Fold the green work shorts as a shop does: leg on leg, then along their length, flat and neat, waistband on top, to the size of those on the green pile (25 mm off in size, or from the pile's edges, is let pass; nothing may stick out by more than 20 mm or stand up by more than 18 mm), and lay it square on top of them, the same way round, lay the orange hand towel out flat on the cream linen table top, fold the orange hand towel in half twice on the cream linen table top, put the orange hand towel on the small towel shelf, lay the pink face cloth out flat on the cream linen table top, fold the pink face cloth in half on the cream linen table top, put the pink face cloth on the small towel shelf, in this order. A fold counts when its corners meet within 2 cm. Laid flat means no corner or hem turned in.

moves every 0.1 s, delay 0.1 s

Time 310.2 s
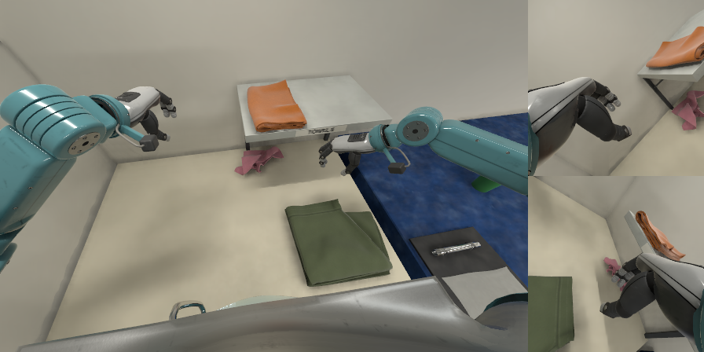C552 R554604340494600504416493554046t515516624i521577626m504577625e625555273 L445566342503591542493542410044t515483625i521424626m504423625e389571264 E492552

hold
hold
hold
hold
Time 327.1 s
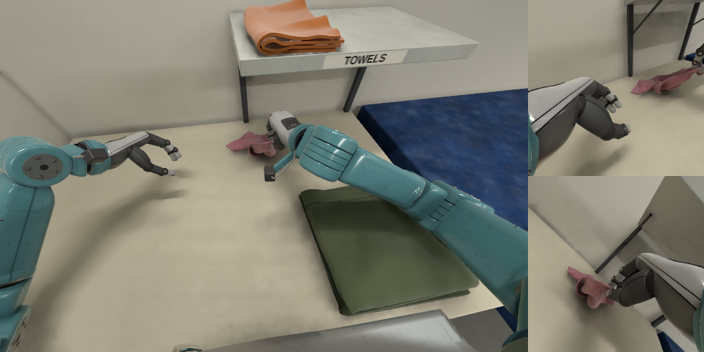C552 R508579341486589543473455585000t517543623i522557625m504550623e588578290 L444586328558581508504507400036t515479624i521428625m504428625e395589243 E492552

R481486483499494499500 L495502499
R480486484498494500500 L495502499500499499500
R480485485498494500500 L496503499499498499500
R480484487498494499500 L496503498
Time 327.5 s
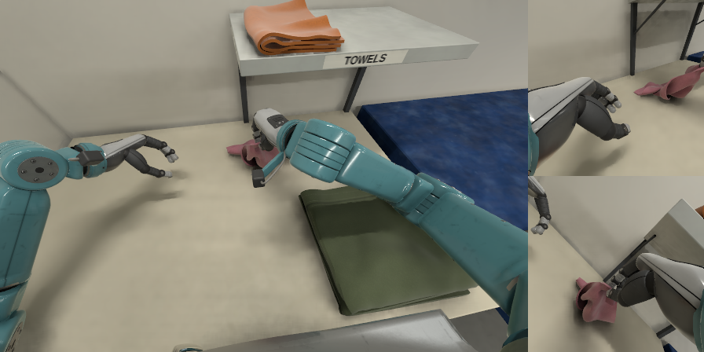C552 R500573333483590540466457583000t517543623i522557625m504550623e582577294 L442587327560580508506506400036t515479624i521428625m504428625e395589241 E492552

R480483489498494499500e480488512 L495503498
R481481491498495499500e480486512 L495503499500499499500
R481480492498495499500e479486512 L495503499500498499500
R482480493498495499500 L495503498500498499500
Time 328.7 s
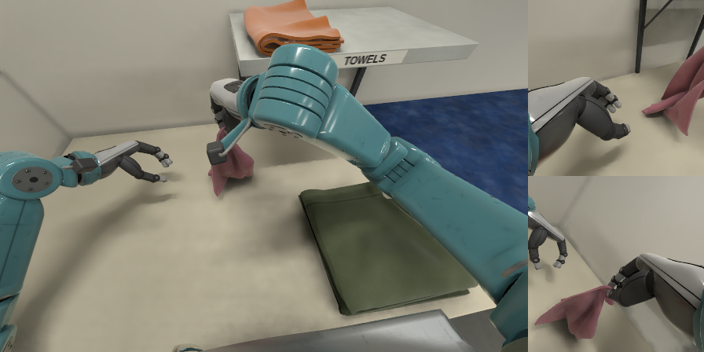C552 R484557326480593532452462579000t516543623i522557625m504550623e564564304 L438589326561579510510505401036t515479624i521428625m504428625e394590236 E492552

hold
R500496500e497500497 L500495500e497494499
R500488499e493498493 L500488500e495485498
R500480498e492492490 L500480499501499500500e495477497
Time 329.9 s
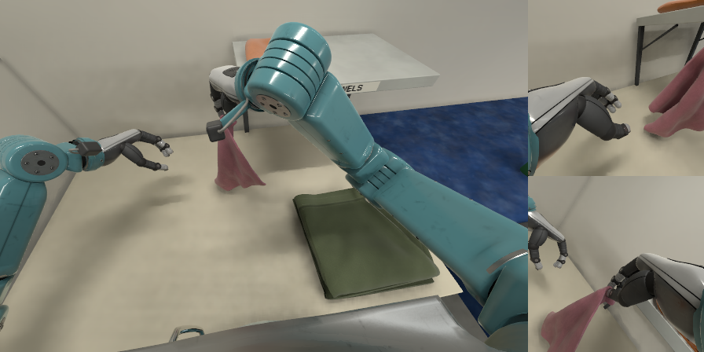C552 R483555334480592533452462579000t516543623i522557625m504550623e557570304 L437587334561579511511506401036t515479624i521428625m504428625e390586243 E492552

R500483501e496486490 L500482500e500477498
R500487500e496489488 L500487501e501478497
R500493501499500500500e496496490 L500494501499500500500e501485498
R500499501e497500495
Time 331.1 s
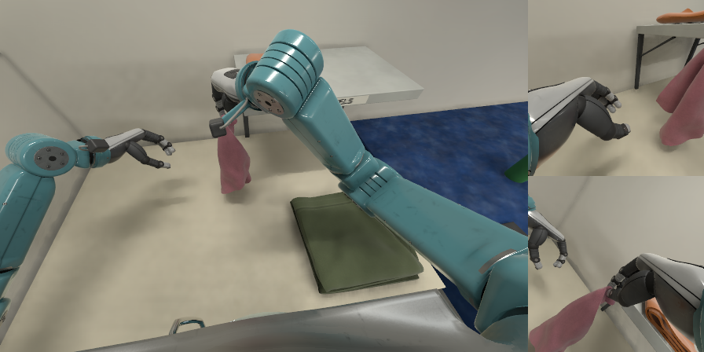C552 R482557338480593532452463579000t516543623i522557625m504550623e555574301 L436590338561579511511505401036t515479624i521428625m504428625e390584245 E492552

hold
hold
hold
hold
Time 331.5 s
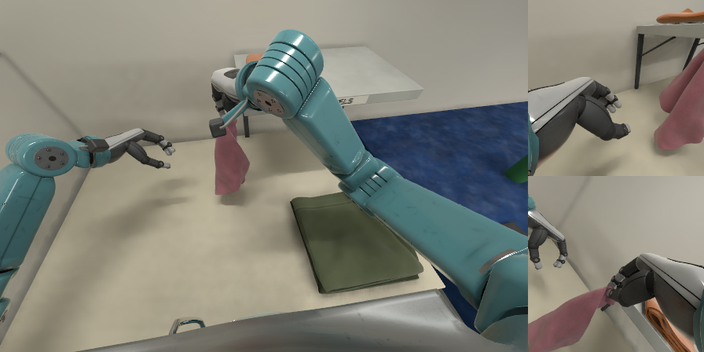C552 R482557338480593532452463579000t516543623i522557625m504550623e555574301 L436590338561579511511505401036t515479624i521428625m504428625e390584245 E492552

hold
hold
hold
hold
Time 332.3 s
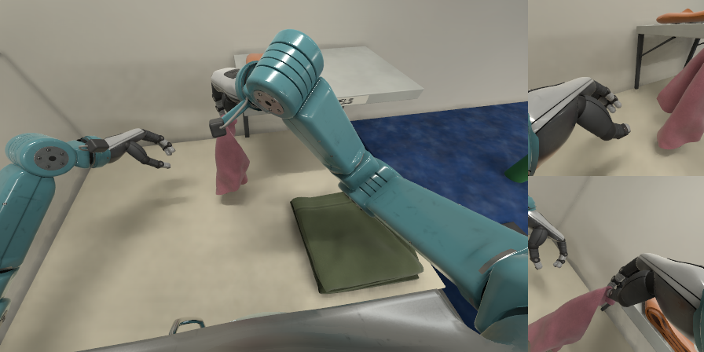C552 R482557338480593532452463579000t516543623i522557625m504550623e555574301 L436590338561579511511505401036t515479624i521428625m504428625e390584245 E492552

hold
hold
hold
hold
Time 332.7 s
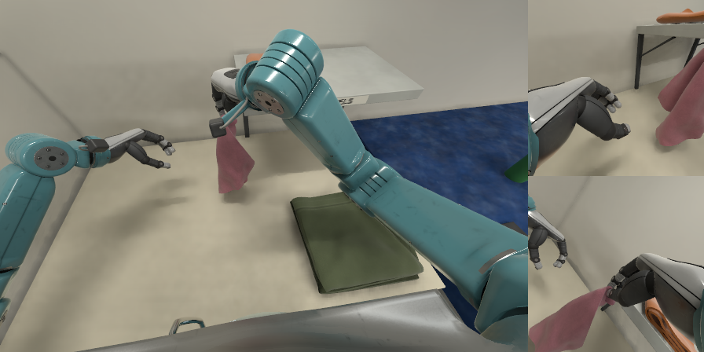C552 R482557338480593532452463579000t516543623i522557625m504550623e555574301 L436590338561579511511505401036t515479624i521428625m504428625e390584245 E492552

hold
hold
hold
hold
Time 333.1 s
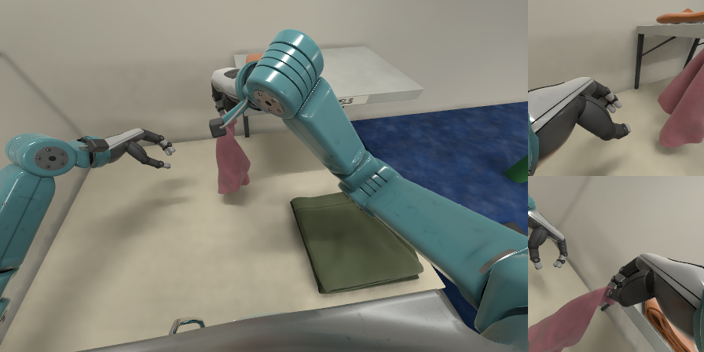C552 R482557338480593532452463579000t516543623i522557625m504550623e555574301 L436590338561579511511505401036t515479624i521428625m504428625e390584245 E492552

hold
hold
hold
hold
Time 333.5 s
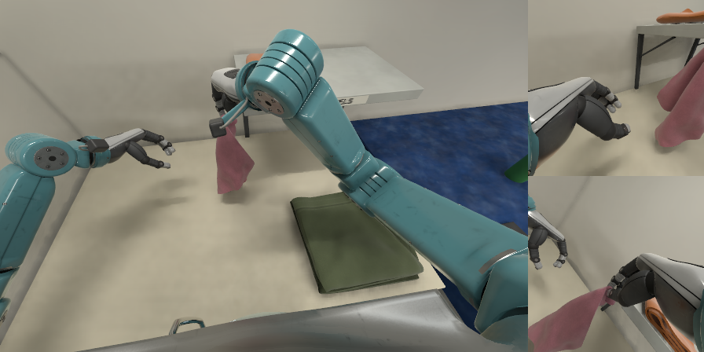C552 R482557338480593532452463579000t516543623i522557625m504550623e555574301 L436590338561579511511505401036t515479624i521428625m504428625e390584245 E492552

hold
hold
hold
hold
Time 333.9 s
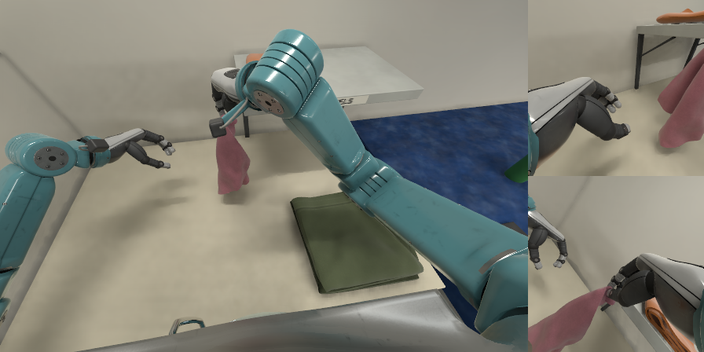C552 R482557338480593532452463579000t516543623i522557625m504550623e555574301 L436590338561579511511505401036t515479624i521428625m504428625e390584245 E492552

hold
hold
hold
hold
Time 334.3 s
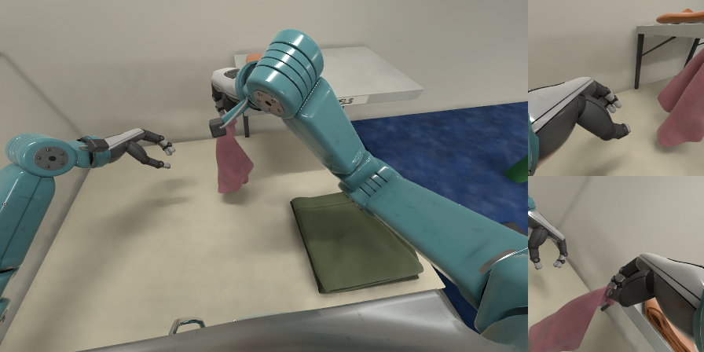C552 R482557338480593532452463579000t516543623i522557625m504550623e555574301 L436590338561579511511505401036t515479624i521428625m504428625e390584245 E492552

hold
hold
hold
hold
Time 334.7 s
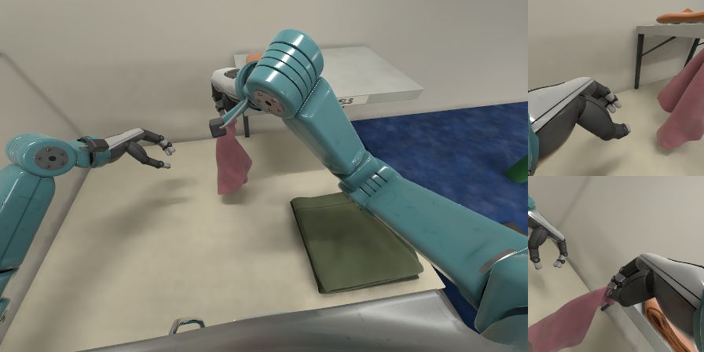C552 R482557338480593532452463579000t516543623i522557625m504550623e555574301 L436590338561579511511505401036t515479624i521428625m504428625e390584245 E492552

hold
hold
hold
hold
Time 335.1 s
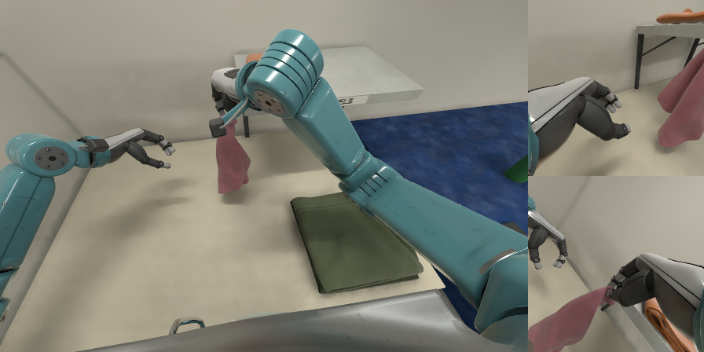C552 R482557338480593532452463579000t516543623i522557625m504550623e555574301 L436590338561579511511505401036t515479624i521428625m504428625e390584245 E492552

hold
hold
hold
hold
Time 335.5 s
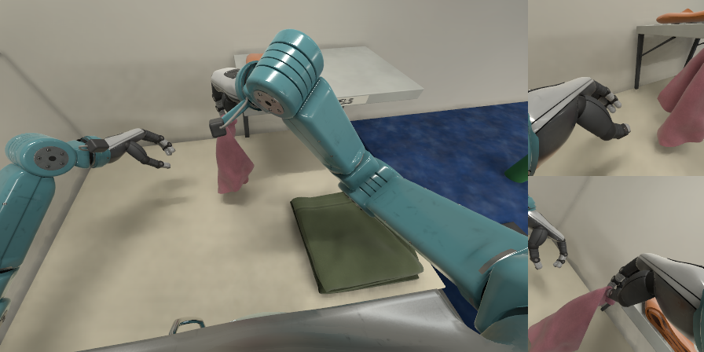C552 R482557338480593532452463579000t516543623i522557625m504550623e555574301 L436590338561579511511505401036t515479624i521428625m504428625e390584245 E492552

hold
hold
hold
hold
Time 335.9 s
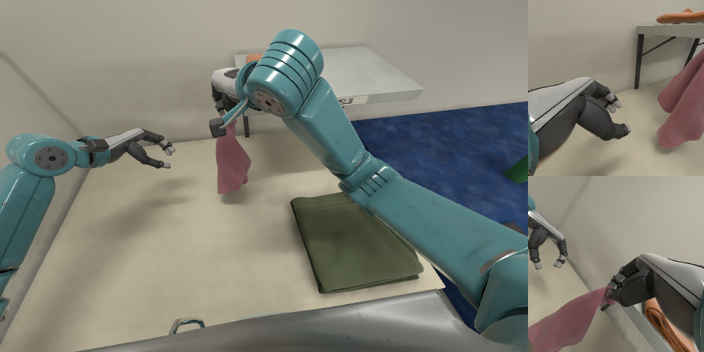C552 R482557338480593532452463579000t516543623i522557625m504550623e555574301 L436590338561579511511505401036t515479624i521428625m504428625e390584245 E492552

hold
hold
R500499499500498500500
R501499497500495500500e510496503
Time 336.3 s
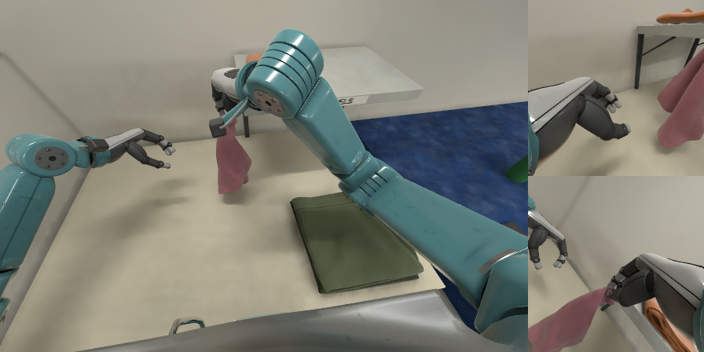C552 R482557338480593532452463579000t516543623i522557625m504550623e555574301 L436590338561579511511505401036t515479624i521428625m504428625e390584245 E492552

R502499495500492499500e518492506
R503499495500490499500e521490506
R503499494500488500500e522491505
R503499493499487500500e519494503
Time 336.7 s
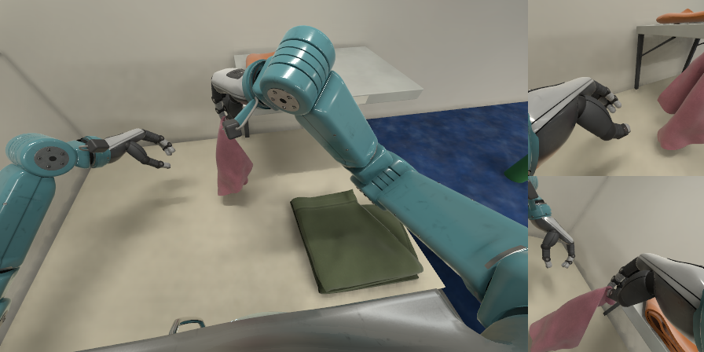C552 R483557336477593529442463572000t516543623i522557625m504550623e561571303 L436590338561579511511505401036t515479624i521428625m504428625e390584245 E492552

R503499494499487500500
R503498494499487500500
R503498494500487499500
R503498495500487499500
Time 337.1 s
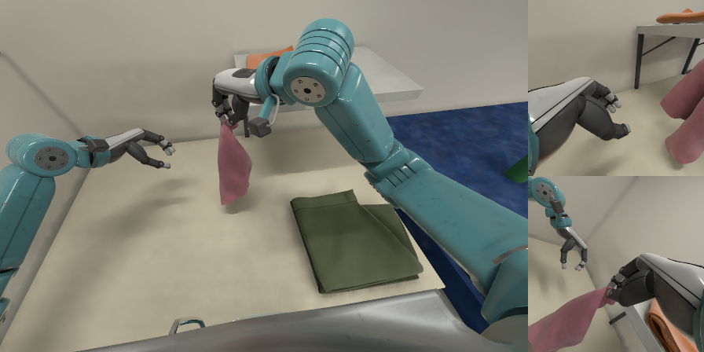C552 R484556333472593524429464560000t516543623i522557625m504550623e567570304 L436590338561579511511505401036t515479624i521428625m504428625e390584245 E492552

R502499496500487500500
R502499496499486500500
R503498496499486500500
R503497496500487500500
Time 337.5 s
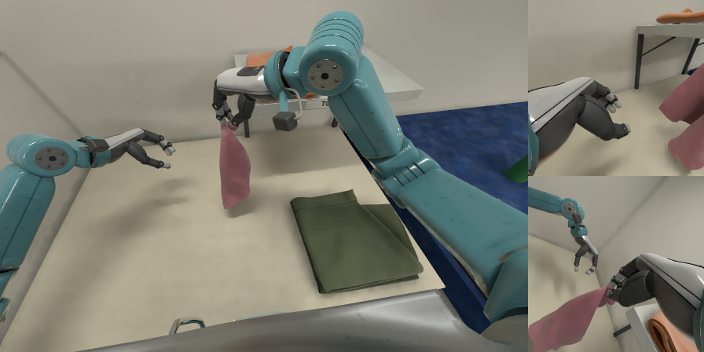C552 R485556330469593517418464545000t516543623i522557625m504550623e571569304 L436590338561579511511505401036t515479624i521428625m504428625e390584245 E492552

R503498496500487500500
R502498496500487500500
R502498497500487500500
R502498497500487500500
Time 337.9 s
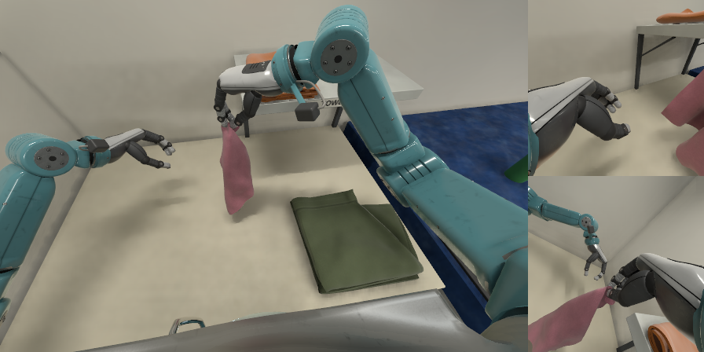C552 R486555328466593511411464528000t516543623i522557625m504550622e573569304 L436590338561579511511505401036t515479624i521428625m504428625e390584245 E492552

R502498498499487500500
R501499498499486500500
R500499498500486500500
R500499498500487500500
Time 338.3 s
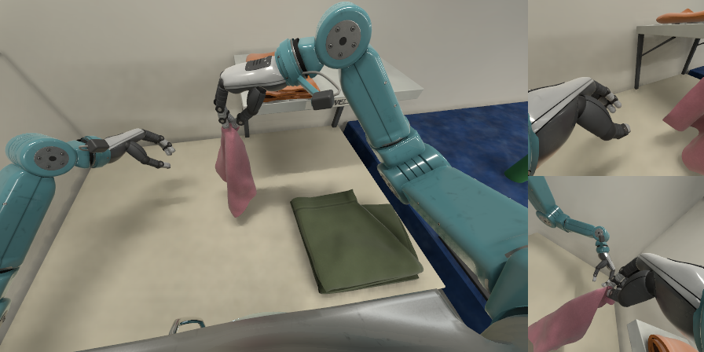C552 R486554327465593504407464509000t516543623i522557625m504550622e573567304 L436590338561579511511505401036t515479624i521428625m504428625e390584245 E492552

R500499498500487500500
R500498499500487500500
R500498499500487500500
R500499499500487500500
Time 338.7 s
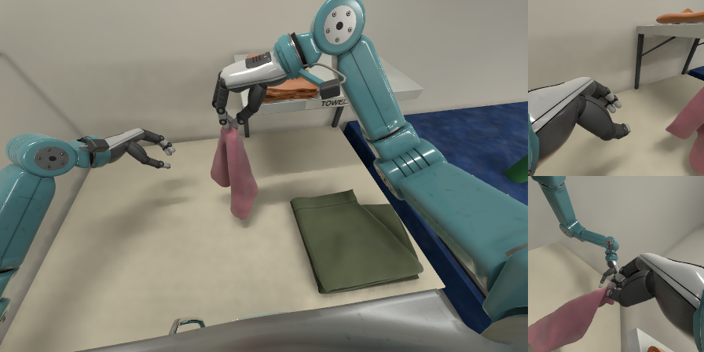C552 R486554326464593497407464491000t516543623i522557625m504549622e571566305 L436590338561579511511505401036t515479624i521428625m504428625e390584245 E492552

R500499499500488500500
R500499500500489500500
R500499500500492499500
R500500500500494499500
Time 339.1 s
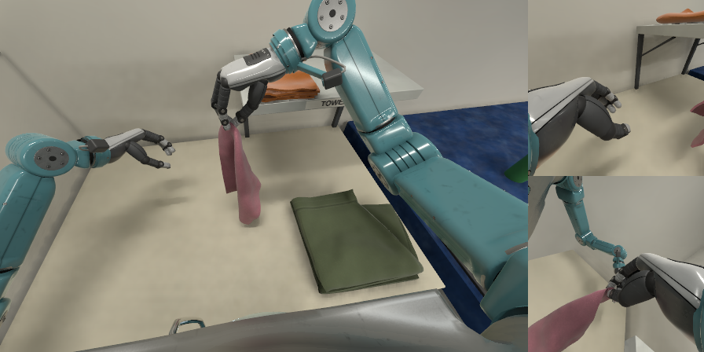C552 R486553326465593491410464475000t515543623i522556625m504549622e567563307 L436590338561579511511505401036t515479624i521428625m504428625e390584245 E492552

hold
hold
hold
Ri498488496
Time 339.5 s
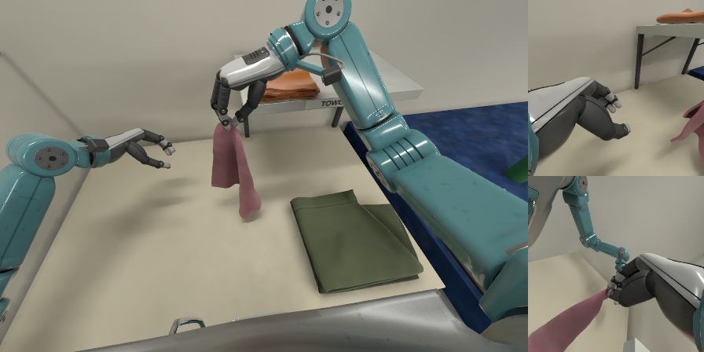C552 R486553326466594490411465472000t514544623i522556625m504549622e566562307 L436590338561579511511505401036t515479624i521428625m504428625e390584245 E492552

hold
hold
Rm500499500
Ri499488495
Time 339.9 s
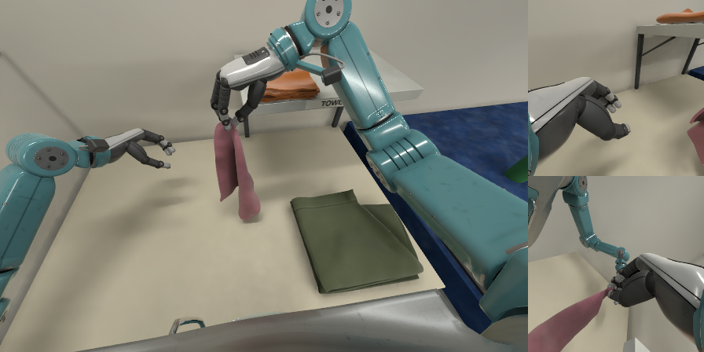C552 R486553326466594490411465472000t513544622i521555625m504550622e566562307 L436590338561579511511505401036t515479624i521428625m504428625e390584245 E492552

hold
hold
hold
Rt503513495
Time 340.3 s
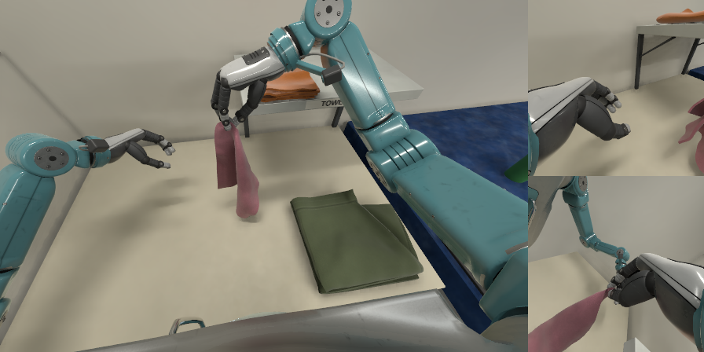C552 R486553326466594490411465472000t514544622i522555625m504549623e566562307 L436590338561579511511505401036t515479624i521428625m504428625e390584245 E492552

hold
hold
hold
hold
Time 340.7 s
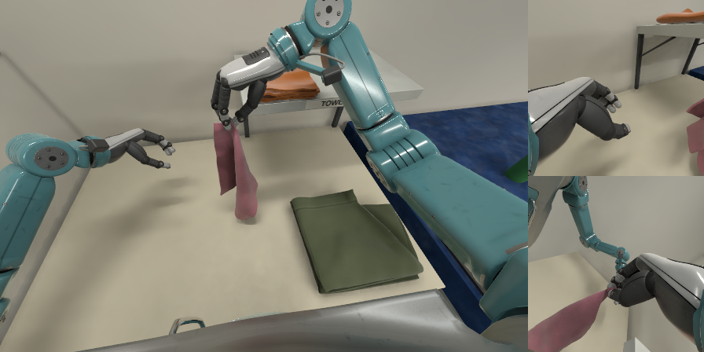C552 R486553326466594490411465472000t513544623i522555625m504549623e566562307 L436590338561579511511505401036t515479624i521428625m504428625e390584245 E492552

hold
hold
hold
hold
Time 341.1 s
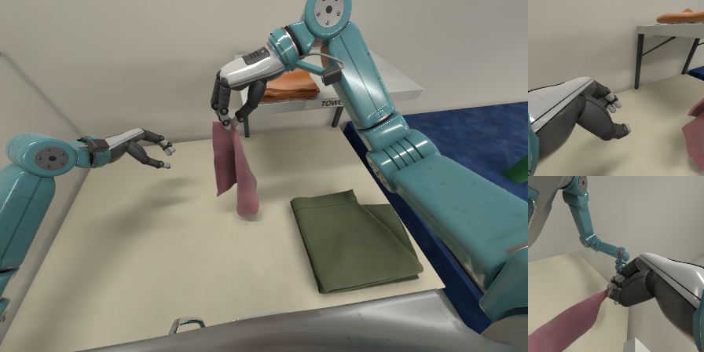C552 R486553326466594490411465472000t514544623i522555625m504550623e566562307 L436590338561579511511505401036t515479624i521428625m504428625e390584245 E492552

hold
hold
hold
hold
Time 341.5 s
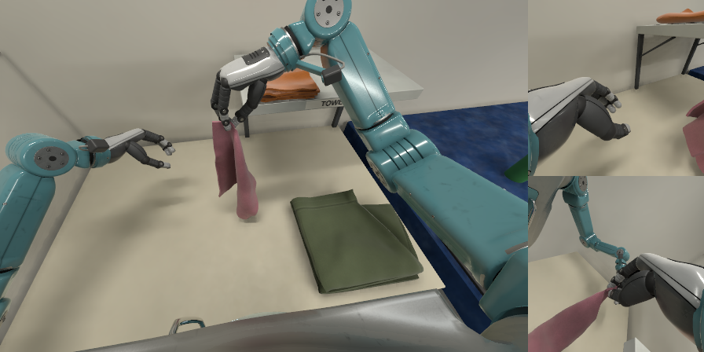C552 R486553326466594490411465472000t514544623i522555625m504550623e566562307 L436590338561579511511505401036t515479624i521428625m504428625e390584245 E492552

hold
hold
Rt503513495
hold
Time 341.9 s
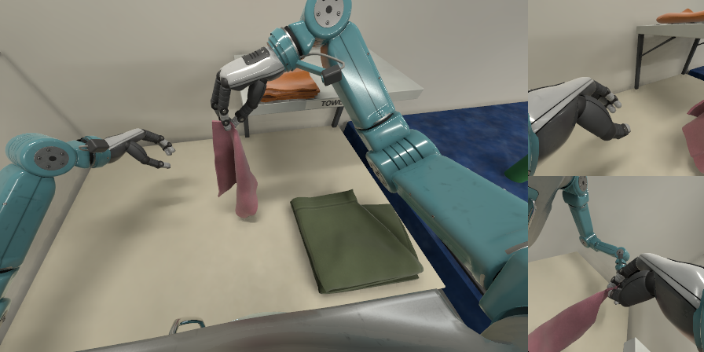C552 R486553326466594490411465472000t514544623i522555625m504550623e566562307 L436590338561579511511505401036t515479624i521428625m504428625e390584245 E492552

hold
hold
hold
hold
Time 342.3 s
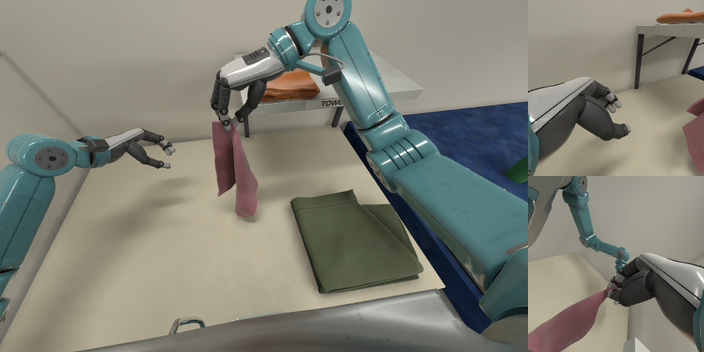C552 R486553326466594490411465472000t514544623i522555625m504550623e566562307 L436590338561579511511505401036t515479624i521428625m504428625e390584245 E492552

hold
hold
hold
hold
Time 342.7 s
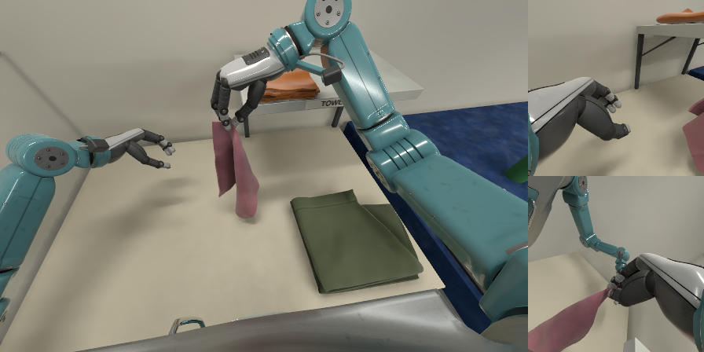C552 R486553326466594490411465472000t514544623i522555625m504550623e566562307 L436590338561579511511505401036t515479624i521428625m504428625e390584245 E492552

hold
hold
hold
hold
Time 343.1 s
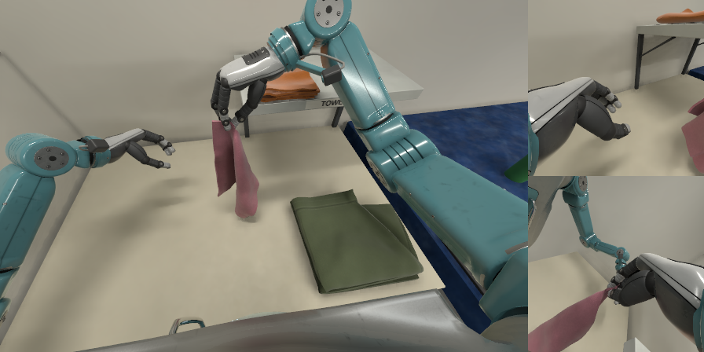C552 R486553326466594490411465472000t514544623i522555625m504550623e566562307 L436590338561579511511505401036t515479624i521428625m504428625e390584245 E492552

hold
hold
hold
hold
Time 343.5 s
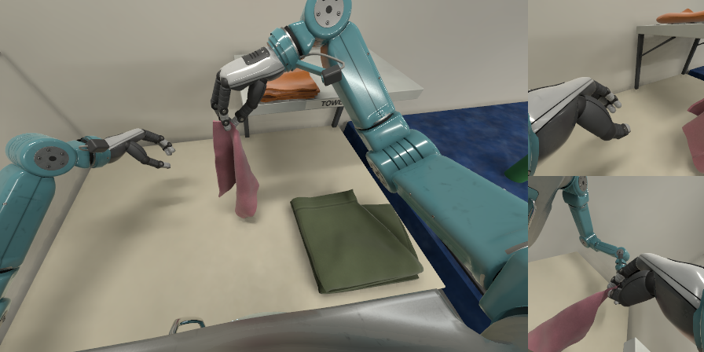C552 R486553326466594490411465472000t514544623i522555625m504550623e566562307 L436590338561579511511505401036t515479624i521428625m504428625e390584245 E492552

hold
hold
hold
hold
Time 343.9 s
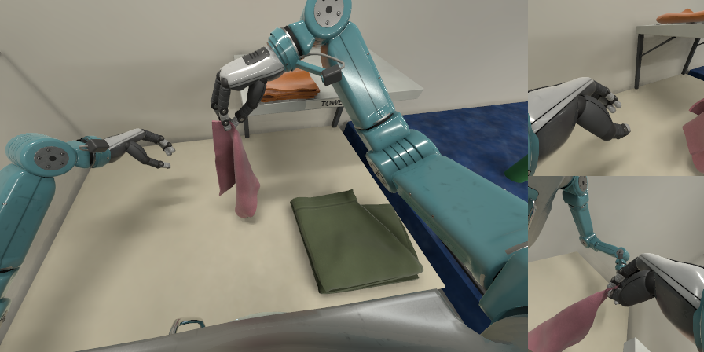C552 R486553326466594490411465472000t514544623i522555625m504550623e566562307 L436590338561579511511505401036t515479624i521428625m504428625e390584245 E492552

hold
hold
hold
hold
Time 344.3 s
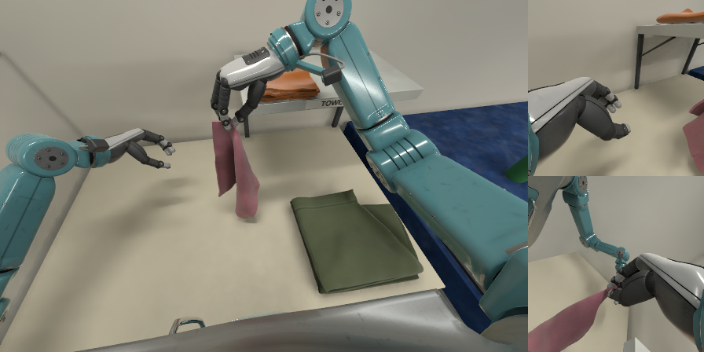C552 R486553326466594490411465472000t514544623i522555625m504550623e566562307 L436590338561579511511505401036t515479624i521428625m504428625e390584245 E492552

hold
hold
Rm500498499
hold
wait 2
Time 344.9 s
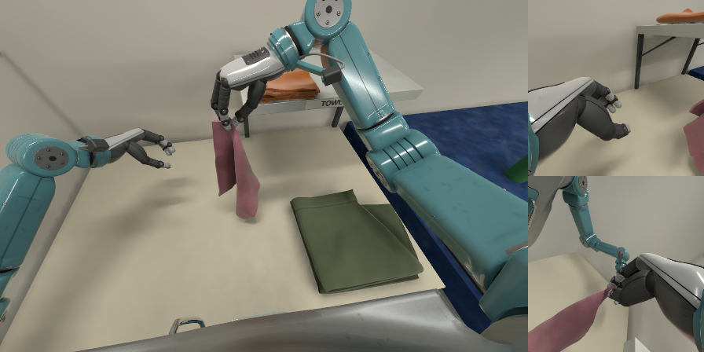C552 R486553326466594490411465472000t514544623i522556625m504550623e566562307 L436590338561579511511505401036t515479624i521428625m504428625e390584245 E492552

hold
hold
hold
hold
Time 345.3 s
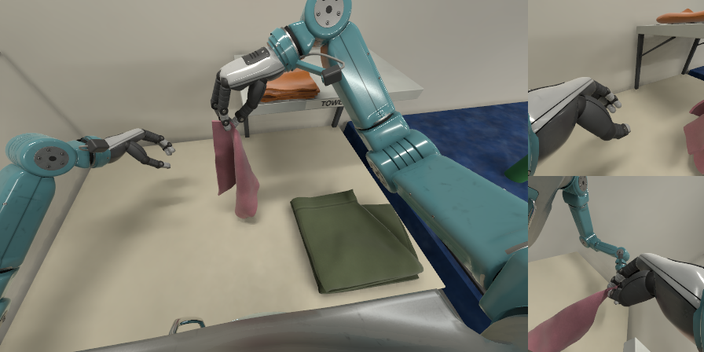C552 R486553326466594490411465472000t514544623i522556625m504550623e566562307 L436590338561579511511505401036t515479624i521428625m504428625e390584245 E492552

hold
hold
hold
hold
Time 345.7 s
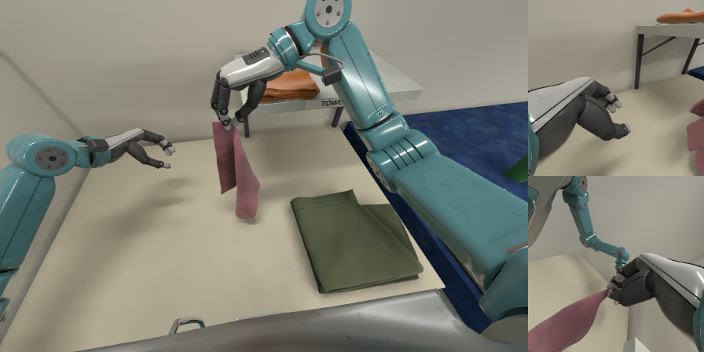C552 R486553326466594490411465472000t514544623i522556625m504550623e566562307 L436590338561579511511505401036t515479624i521428625m504428625e390584245 E492552

hold
hold
hold
hold
